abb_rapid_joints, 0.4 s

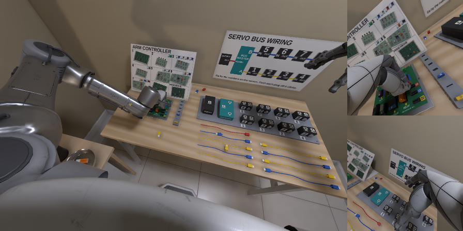R joints 54 94 -43 98 -71 57 -166, 584 -367 389, -5 29 -95, 99 17 0, 104, tips 9 -10 133, 25 112 135, 6 113 135, -11 113 131. L joints 70 59 -109 120 14 -61 114, 589 201 57, 4 -1 -100, -100 -4 -4, 0, tips 17 -41 134, 18 -58 136, 7 -48 68, -11 -46 61. Torso joints 764. Base. Head 14 54. Camera 126 17 652, 56 14 -82, 25 -97 0
T_ROB_R: MoveAbsJ [54.1,93.7,-43.2,97.6,-71.1,57.4,-166.4], vmax, fine, tool0;
T_ROB_R: g_MoveTo 103.7;
T_ROB_R: Set_thumb [8.8,-9.9,133.1];
T_ROB_R: Set_index [24.9,112.3,134.9];
T_ROB_R: Set_middle [6.5,112.7,135.3];
T_ROB_R: Set_ring [-11.4,113.1,131.3];
T_ROB_L: MoveAbsJ [70.1,59.4,-109.4,120.2,13.7,-60.9,114.4], vmax, fine, tool0;
T_ROB_L: g_MoveTo 0.0;
T_ROB_L: Set_thumb [17.1,-41.4,133.9];
T_ROB_L: Set_index [17.6,-57.6,135.7];
T_ROB_L: Set_middle [7.1,-48.2,68.1];
T_ROB_L: Set_ring [-10.9,-46.1,60.5];
Set_torso [764.1];
Set_base [0.0,0.0,0.0];
Set_head [14.3,54.4];

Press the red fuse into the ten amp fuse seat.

T_ROB_R: Set_middle [6.5,112.7,135.4];
T_ROB_L: MoveAbsJ [69.7,59.1,-109.3,119.8,13.5,-61.3,114.8], vmax, fine, tool0;
T_ROB_L: Set_thumb [19.1,-60.4,126.9];
T_ROB_L: Set_index [21.1,-38.6,127.2];
T_ROB_L: Set_middle [7.1,-48.2,67.9];
T_ROB_L: Set_ring [-10.9,-45.8,60.3];
Set_base [0.0,0.1,0.0];
Set_head [14.4,54.4];
